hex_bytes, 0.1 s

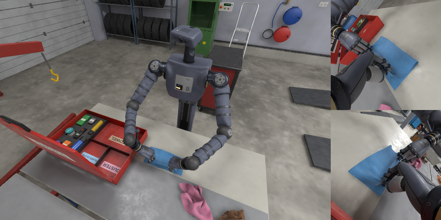R -102 947 559, 1 100 0, 99 -1 -15, 0, tips 16 46 122, 22 58 126, 4 55 125, -13 51 122, -27 53 109. L 76 947 490, 0 100 0, 78 0 -63, 0, tips 14 -53 119, 28 -51 124, 4 -59 127, -12 -50 122, -28 -51 109. Base. Camera 982, 1 67 74, 100 -1 0

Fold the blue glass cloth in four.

7F87F97FF800800800FFF8008008008008008008008008008008008008008008008107F87FF800800800FFF800800800800800800800800800800800800800800800800800800
